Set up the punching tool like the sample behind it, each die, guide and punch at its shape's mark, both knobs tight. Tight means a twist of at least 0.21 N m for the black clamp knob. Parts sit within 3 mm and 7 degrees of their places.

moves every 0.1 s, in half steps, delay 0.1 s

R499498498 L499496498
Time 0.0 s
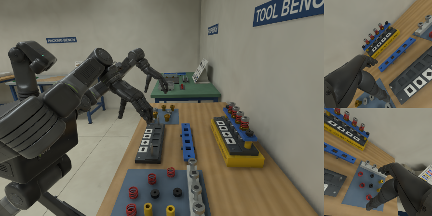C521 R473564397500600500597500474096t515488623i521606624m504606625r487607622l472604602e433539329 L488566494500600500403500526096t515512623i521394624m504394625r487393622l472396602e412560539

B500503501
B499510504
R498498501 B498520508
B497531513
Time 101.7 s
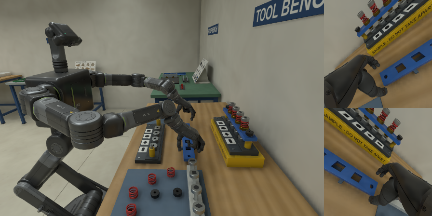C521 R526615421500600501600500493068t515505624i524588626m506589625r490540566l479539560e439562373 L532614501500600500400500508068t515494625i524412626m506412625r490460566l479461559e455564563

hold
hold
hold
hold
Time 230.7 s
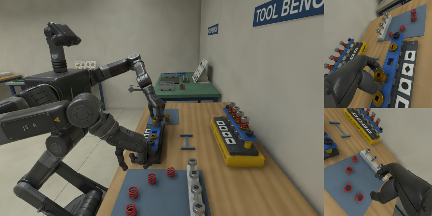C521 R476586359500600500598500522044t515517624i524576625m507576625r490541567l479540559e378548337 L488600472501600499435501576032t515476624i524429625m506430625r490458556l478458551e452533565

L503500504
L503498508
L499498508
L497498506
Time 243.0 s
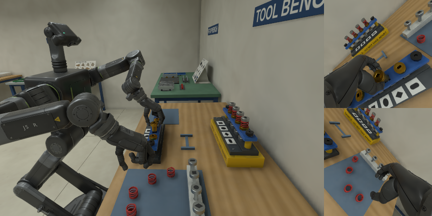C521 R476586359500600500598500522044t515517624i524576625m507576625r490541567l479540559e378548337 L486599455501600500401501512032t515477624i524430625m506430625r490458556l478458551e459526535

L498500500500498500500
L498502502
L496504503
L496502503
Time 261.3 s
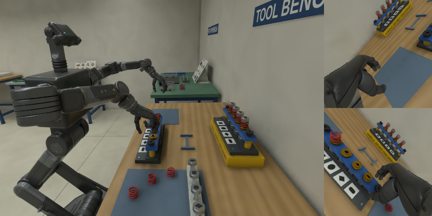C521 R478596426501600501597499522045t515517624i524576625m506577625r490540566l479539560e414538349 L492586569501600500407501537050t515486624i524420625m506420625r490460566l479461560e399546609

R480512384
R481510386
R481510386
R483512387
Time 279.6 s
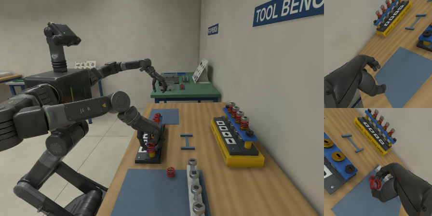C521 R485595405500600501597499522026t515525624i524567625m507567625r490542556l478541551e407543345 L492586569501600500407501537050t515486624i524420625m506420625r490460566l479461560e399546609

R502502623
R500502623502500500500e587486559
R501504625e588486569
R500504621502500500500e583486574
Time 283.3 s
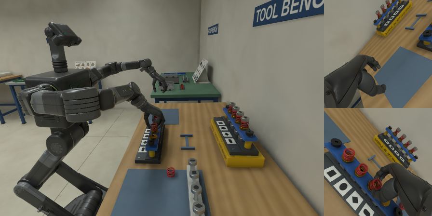C521 R486602455499600502597501522032t515522624i524570626m506570625r490543556l478541551e439542373 L492586569501600500407501537050t515486624i524420625m506420625r490460566l479461560e399546609

Rt500496500r500499504l500499503
Rm500504500r500498507l501498506
hold
R498484498r500501503l500500503
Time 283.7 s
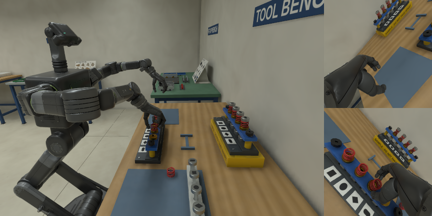C521 R486602455499600502597501522042t515518624i524576626m506575625r490541562l479540556e439542373 L492586569501600500407501537050t515486624i524420625m506420625r490460566l479461560e399546609

R499456496r500500502l500500502
R507442475500498498500t500498500i500501500m500501500r500499503l500500502
R516448439500494498500
R526474406500488500500e447496434
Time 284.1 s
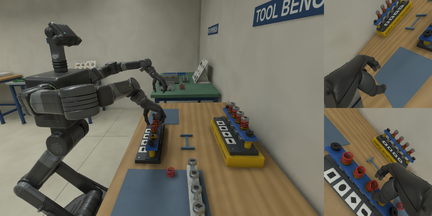C521 R487594453499600501597500523044t515517624i524576626m506576625r490541565l479539559e436539369 L492586569501600500407501537050t515486624i524420625m506420625r490460566l479461560e399546609

R530500391500484500500e440512429
R531520387500482500500e443520439
R532528389500482500500
R533526389500480498500
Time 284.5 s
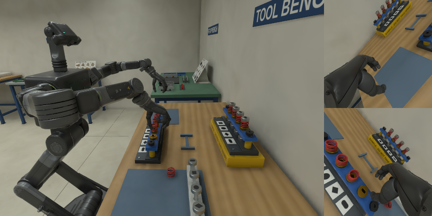C521 R493595432499600501594500534045t515517624i524577626m506577625r490540566l479539559e425542356 L492586569501600500407501537050t515486624i524420625m506420625r490460566l479461560e399546609

R531526387498480498500
R531526387498482498500
R530526391500484498500
R527524404500488498500e476514483
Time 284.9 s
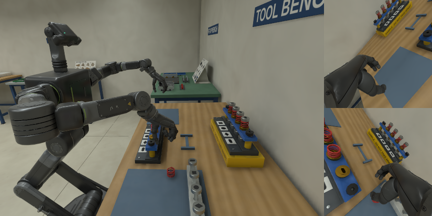C521 R500600410500600500589500545045t515517624i524577626m506577625r490540566l479539559e416548350 L492586569501600500407501537050t515486624i524420625m506420625r490460566l479461560e399546609

R519522431
R511514460
R504508483500498500500
hold
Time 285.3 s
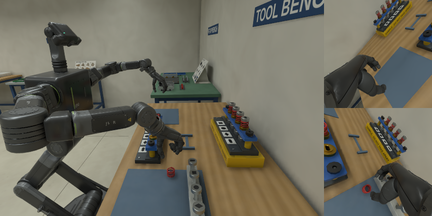C521 R503604397500600501587499549045t515517624i524577626m506577625r490540566l479539559e415549348 L492586569501600500407501537050t515486624i524420625m506420625r490460566l479461560e399546609

hold
hold
hold
hold
R498520498
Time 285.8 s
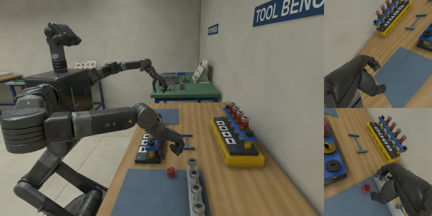C521 R503604397500600501587499550045t515517624i524577626m506577625r490540566l479539559e415549349 L492586569501600500407501537050t515486624i524420625m506420625r490460566l479461560e399546609

R498542498
R498562498
R500568500
R500566500
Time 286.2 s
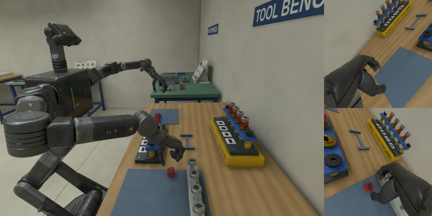C521 R503615397500600501587500550045t515517624i524577626m506577625r490540566l479539559e416553349 L492586569501600500407501537050t515486624i524420625m506420625r490460566l479461560e399546609

R500554498
R498536498
R498520498
R498506500
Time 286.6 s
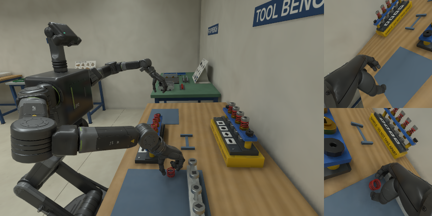C521 R503624397500600501587499550045t515517624i524577626m506577625r490540566l479539559e416557350 L492586569501600500407501537050t515486624i524420625m506420625r490460566l479461560e399546609

Re500492500
R498498500
hold
hold
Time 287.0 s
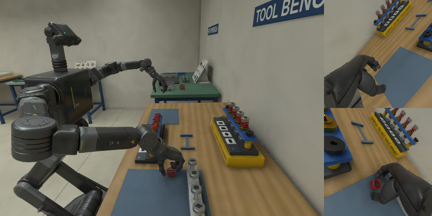C521 R503624397500600501587499550045t515517624i524577626m506577625r490540566l479539559e417556350 L492586569501600500407501537050t515486624i524420625m506420625r490460566l479461560e399546609

Rt500503500i500497500m500498500
Rt500509500i500491500m500492500
Rt500512500i500487500m500488500
Rt500510500i500494500m500490500
Rt500498500i500497500m500498500
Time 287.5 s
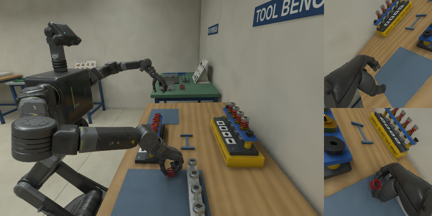C521 R503624397500600501587499550028t515525625i524567626m506568626r490540566l479539559e417556350 L492586569501600500407501537050t515486624i524420625m506420625r490460566l479461560e399546609

Rt500504499i499497499m500499499r500500499
Rt501510497i499494498m500497498r500500497l500500498
Rt501515496i499494498m500495498l501500497
Ri499494498r500500497
Ri499492498m500493498r500500497l501501498
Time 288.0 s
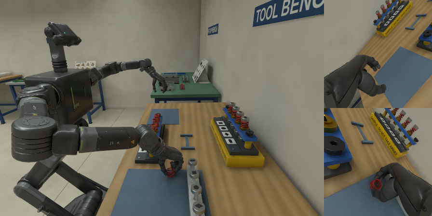C521 R503624397500600501587499550026t515526624i524567625m507568625r490540563l479540557e417556350 L492586569501600500407501537050t515486624i524420625m506420625r490460566l479461560e399546609

Rt501513497r500500497l500500498
Rr500500497l500500498
R500492500
R500472498r500501497l500501498
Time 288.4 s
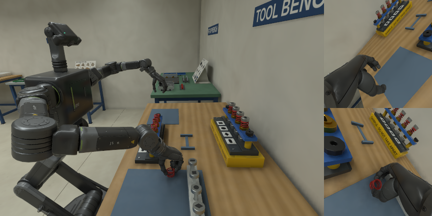C521 R503624397500600501587499550026t515525624i524566625m507567625r490540560l479540554e417556350 L492586569501600500407501537050t515486624i524420625m506420625r490460566l479461560e399546609

R498448498
R498424498
R498412500r499501498l500501498
R498416500
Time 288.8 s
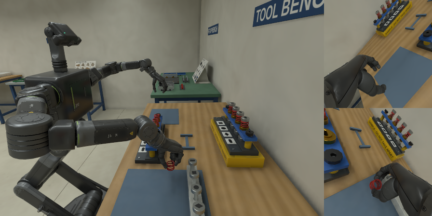C521 R504611397501600501587499550026t515525624i524566625m507567625r490541557l478541552e415552349 L492586569501600500407501537050t515486624i524420625m506420625r490460566l479461560e399546609

R498434498
R498462498r500502499
hold
hold
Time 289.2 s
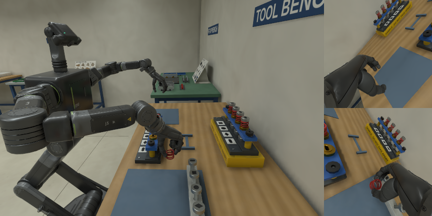C521 R503602397500600501587499550026t515525624i524566625m507567625r490543555l478542551e414549348 L492586569501600500407501537050t515486624i524420625m506420625r490460566l479461560e399546609

hold
R490494519e502490502
R480488543e504484503
R467482571
R461478584
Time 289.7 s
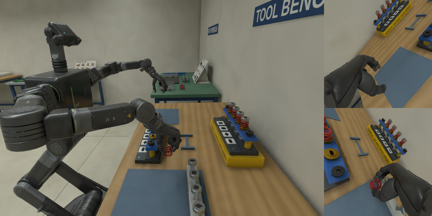C521 R500601404500600501587499550026t515525624i524566625m507567625r490543555l478542551e415547349 L492586569501600500407501537050t515486624i524420625m506420625r490460566l479461560e399546609

R456478593
R458476592
R456478593e527480521
R456480591e532480526
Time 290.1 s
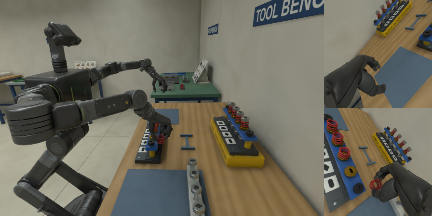C521 R492596423500600501587499550026t515525624i524566625m507567625r490543555l478542551e419544352 L492586569501600500407501537050t515486624i524420625m506420625r490460566l479461560e399546609

R457488584e532480528
R462496578
R475508552
R485522526
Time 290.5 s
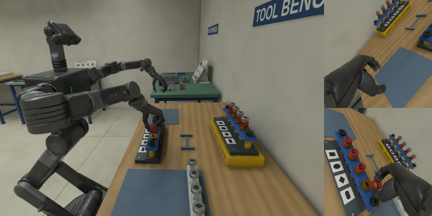C521 R485595438501600501587499550026t515525624i524566625m507567625r490543555l478542551e425541357 L492586569501600500407501537050t515486624i524420625m506420625r490460566l479461560e399546609

R495518505
hold
hold
hold
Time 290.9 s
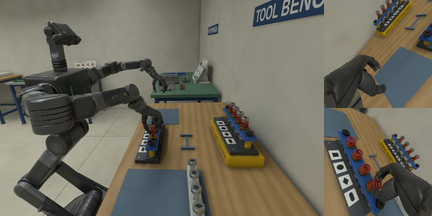C521 R484598439500600501587499550026t515525624i524566625m507567625r490543555l478542551e426543357 L492586569501600500407501537050t515486624i524420625m506420625r490460566l479461560e399546609

R498502500500500498500
R498506500t502514497
R498508498500500498500
R500506498
R498506498
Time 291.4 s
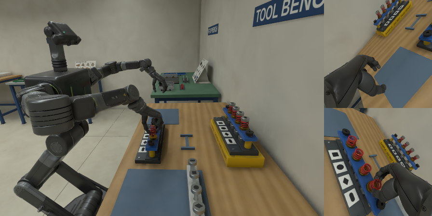C521 R484599439501600500587499550026t515525624i524566625m507567625r490543555l478542551e426543357 L492586569501600500407501537050t515486624i524420625m506420625r490460566l479461560e399546609

R498506498
R498506498
R500506498
hold
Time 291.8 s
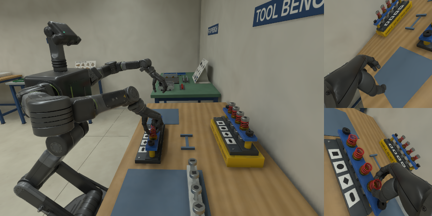C521 R484601439501600500587499550026t515525624i524566625m507567625r490543555l478542551e426544358 L492586569501600500407501537050t515486624i524420625m506420625r490460566l479461560e399546609

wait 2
Rt501507499i499496500m500496499
Rt500499500i500499500m500499500
Ri500501500m500501500
Rt500499500i500502500m500502500
Rt500499500i500503500m500503500
Rt500498500i500503500m500503500
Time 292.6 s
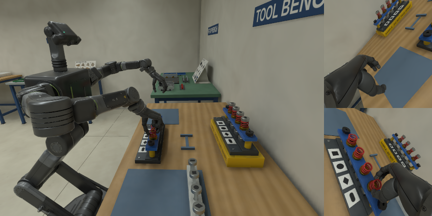C521 R484601439501600500587499550031t515523624i524569626m507570625r490543555l478542551e426544358 L492586569501600500407501537050t515486624i524420625m506420625r490460566l479461560e399546609

Rt500494500i500507500m500506500r500498504l500499503
Rt500495500
Rr500498507l501498506
Rr500500504
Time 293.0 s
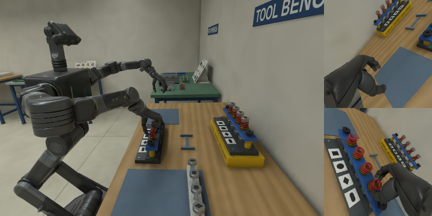C521 R484601439501600500587499550042t515518624i524575626m507575626r490541560l478540555e426544358 L492586569501600500407501537050t515486624i524420625m506420625r490460566l479461560e399546609

Rr500500504l500500503
Rl500500502
R499486494r500500502
R503462490
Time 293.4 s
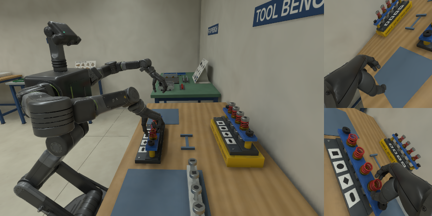C521 R484601439501600500587499550043t515518624i524575626m507576626r490541564l478539559e426544357 L492586569501600500407501537050t515486624i524420625m506420625r490460566l479461560e399546609

R516450470t500499500i499502500m500502500r500499501l500500501
R534462439r500499501
R551484410
R559500399t500499500
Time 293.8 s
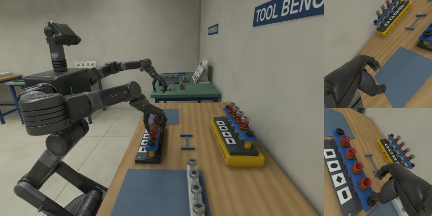C521 R491594429501600500587499550045t515517624i523577626m507577626r490540566l478539559e422542354 L492586569501600500407501537050t515486624i524420625m506420625r490460566l479461560e399546609

R561510399e482510484
R561512399e487506490
R561510401500500500500e497512496
R561508399500500500500e502516500
